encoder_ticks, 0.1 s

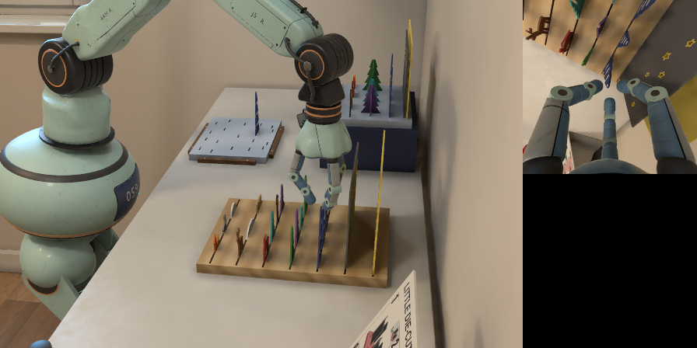R joints 26 40 72 4 61 -27, 536 -267 154, 0 0 -100, 100 -1 0, 23, tips 0 -20 147, 17 10 147, -17 10 147. Torso joints 282. Base. Camera 629 -1349 712, -17 89 -43, 98 17 -3
2347,2502,2869,2093,2744,1737,23,0,-20,147,17,10,147,-17,10,147,282,0,0,2048

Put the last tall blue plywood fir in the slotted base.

2345,2519,2875,2087,2722,1746,24,0,-20,147,17,10,146,-17,10,146,282,0,0,2048
